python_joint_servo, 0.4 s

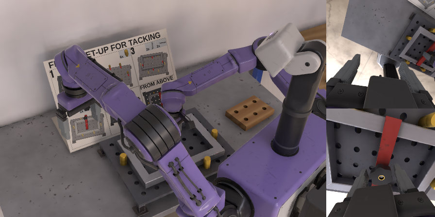R joints 102 26 69 99 73 87 -143, 479 -59 111, 0 0 -100, 12 -99 0, 62. L joints 161 18 13 85 8 -95 40, 519 275 376, 0 0 -100, 0 -100 0, 94. Torso joints 750. Base. Camera -240 762 1226, 51 -55 -66, -71 -70 3
right.servo_j([1.783, 0.458, 1.205, 1.728, 1.279, 1.518, -2.497])
right.gripper.move(0.062)
left.servo_j([2.808, 0.310, 0.224, 1.491, 0.132, -1.660, 0.691])
left.gripper.move(0.094)
torso.move(0.750)
base.move(0.000, 0.000, 0.000)

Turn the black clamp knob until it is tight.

right.servo_j([1.783, 0.453, 1.204, 1.725, 1.278, 1.520, -2.495])
right.gripper.move(0.037)
left.servo_j([2.808, 0.311, 0.224, 1.491, 0.131, -1.659, 0.690])
